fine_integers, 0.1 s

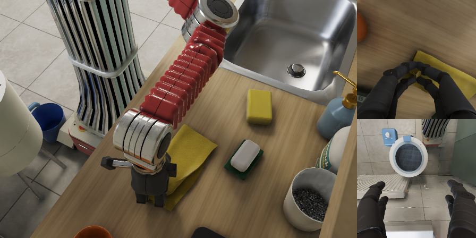R 533 -243 206, 0 0 -100, 0 100 0, 126, tips 18 -74 147, 18 74 147, -18 74 147, -18 -74 147. L 519 579 30, 0 0 -100, -94 -35 0, 0, tips 18 4 147, 18 -5 148, -18 -8 147, -18 8 147. Camera 713 750 706, -47 -26 -84, -47 88 -2
53258,-24283,20567,-28,-31399,-3,12610,1842,-7381,14668,1842,7363,14674,-1842,7363,14674,-1842,-7363,14674,51885,57925,3011,25761,-17930,-4,0,1831,449,14724,1842,-533,14768,-1842,-805,14675,-1842,762,14687

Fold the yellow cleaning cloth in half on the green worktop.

53268,-24283,20558,-28,-31408,-4,12610,1842,-7381,14669,1842,7362,14674,-1842,7362,14674,-1842,-7362,14675,51832,57966,3163,25758,-17932,-4,0,1831,-651,14024,1842,1367,13668,-1842,995,13675,-1842,-1038,13687
